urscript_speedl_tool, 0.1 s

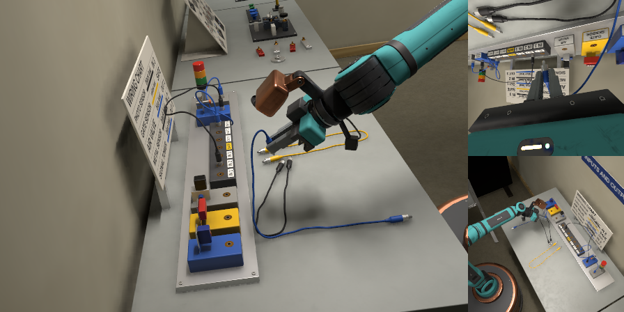R 17 482 861, -74 59 31, -21 23 -95, 12. Camera 627, -7 50 86, 99 14 0

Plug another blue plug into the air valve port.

speedl(in_tool([-0.054, 0.055, 0.131, -0.41, -0.29, 0.32]), a=5)
rq_move(255)
